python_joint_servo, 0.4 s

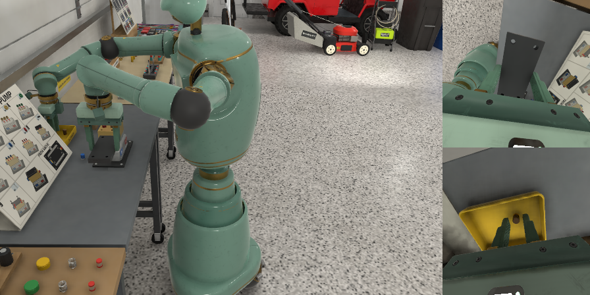R joints 96 19 -104 60 -111 90 26, 610 -157 883, 0 0 -100, -21 -98 0, 26. L joints 127 70 -107 122 -114 114 -88, 398 320 1053, 0 0 -100, 98 -21 0, 58. Torso joints 303. Base. Camera 331 1276 1567, -24 -84 -49, -97 25 4
right.servo_j([1.671, 0.332, -1.814, 1.041, -1.943, 1.575, 0.450])
right.gripper.move(0.026)
left.servo_j([2.221, 1.221, -1.872, 2.132, -1.997, 1.991, -1.544])
left.gripper.move(0.058)
torso.move(0.303)
base.move(0.000, 0.000, 0.000)

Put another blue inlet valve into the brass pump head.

right.servo_j([1.744, 0.376, -1.812, 1.161, -1.943, 1.630, 0.495])
left.servo_j([2.223, 1.221, -1.871, 2.132, -1.996, 1.993, -1.545])
left.gripper.move(0.033)
